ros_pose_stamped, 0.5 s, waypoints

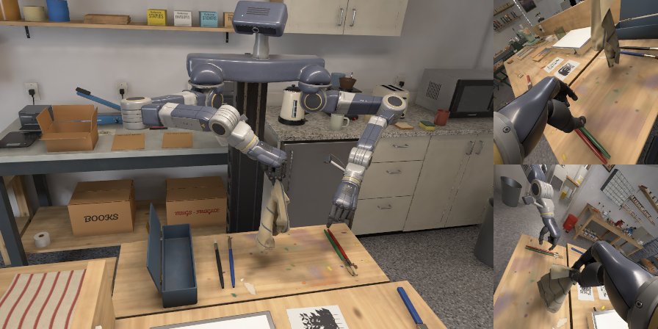R 486 -48 293, 1 21 -98, 35 91 20, 0, tips 15 42 125, 16 56 127, 7 45 63, -10 43 56, -22 42 51. L 458 163 112, -1 -26 -97, -86 50 -13, 24, tips 15 -20 125, 15 -74 125, 6 -44 74, -10 -41 66, -21 -39 60. Base. Camera 1336 -342 777, -87 21 -44, 21 98 5
right_pose: {position: {x: 0.4865, y: -0.0480, z: 0.2931}, orientation: {x: -0.179, y: -0.978, z: -0.104, w: 0.016}}
right_gripper: {position: 0.0000}
right_thumb: {thumb_x: 0.0152, thumb_y: 0.0416, thumb_z: 0.1245}
right_index: {index_x: 0.0160, index_y: 0.0558, index_z: 0.1267}
right_middle: {middle_x: 0.0066, middle_y: 0.0447, middle_z: 0.0627}
right_ring: {ring_x: -0.0099, ring_y: 0.0425, ring_z: 0.0561}
right_little: {little_x: -0.0218, little_y: 0.0420, little_z: 0.0511}
left_pose: {position: {x: 0.4580, y: 0.1632, z: 0.1124}, orientation: {x: 0.488, y: -0.863, z: 0.112, w: 0.066}}
left_gripper: {position: 0.0242}
left_thumb: {thumb_x: 0.0145, thumb_y: -0.0198, thumb_z: 0.1246}
left_index: {index_x: 0.0152, index_y: -0.0740, index_z: 0.1255}
left_middle: {middle_x: 0.0064, middle_y: -0.0441, middle_z: 0.0738}
left_ring: {ring_x: -0.0101, ring_y: -0.0407, ring_z: 0.0656}
left_little: {little_x: -0.0214, little_y: -0.0390, little_z: 0.0596}
base: {forward: 0.0000, left: 0.0000, turn_left: 0.000}

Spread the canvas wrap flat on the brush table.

right_pose: {position: {x: 0.4863, y: -0.0480, z: 0.2932}, orientation: {x: -0.179, y: -0.978, z: -0.104, w: 0.016}}
right_gripper: {position: 0.0004}
right_thumb: {thumb_x: 0.0163, thumb_y: 0.0536, thumb_z: 0.1203}
right_index: {index_x: 0.0189, index_y: 0.0381, index_z: 0.1205}
right_middle: {middle_x: 0.0066, middle_y: 0.0448, middle_z: 0.0635}
right_ring: {ring_x: -0.0101, ring_y: 0.0428, ring_z: 0.0561}
right_little: {little_x: -0.0214, little_y: 0.0420, little_z: 0.0510}
left_pose: {position: {x: 0.4579, y: 0.1633, z: 0.1125}, orientation: {x: 0.488, y: -0.863, z: 0.112, w: 0.066}}
left_gripper: {position: 0.0243}
left_thumb: {thumb_x: 0.0147, thumb_y: -0.0195, thumb_z: 0.1246}
left_index: {index_x: 0.0144, index_y: -0.0740, index_z: 0.1255}
left_middle: {middle_x: 0.0063, middle_y: -0.0442, middle_z: 0.0737}
left_ring: {ring_x: -0.0104, ring_y: -0.0409, ring_z: 0.0650}
left_little: {little_x: -0.0212, little_y: -0.0391, little_z: 0.0601}
base: {forward: 0.0000, left: 0.0001, turn_left: 0.000}
